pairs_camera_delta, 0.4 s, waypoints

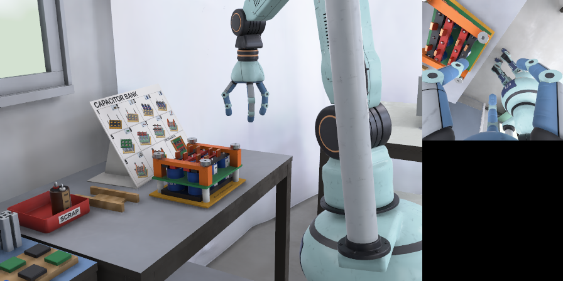R 104 -79 1257, 1 96 27, 91 10 -41, 95, tips 0 -56 146, 48 27 147, -48 28 147. Base. Camera 493, -2 -96 -26

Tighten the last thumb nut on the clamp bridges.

position x=+4 y=-9 z=-10 rotation rx=-0.5 ry=+0.0 rz=-0.3 grip=+1 thumb thumb_x=+0 thumb_y=+0 thumb_z=+0 index index_x=+0 index_y=+0 index_z=+0 middle middle_x=-1 middle_y=+0 middle_z=+0 | base forward=+0 left=+0 turn_left=+0.0
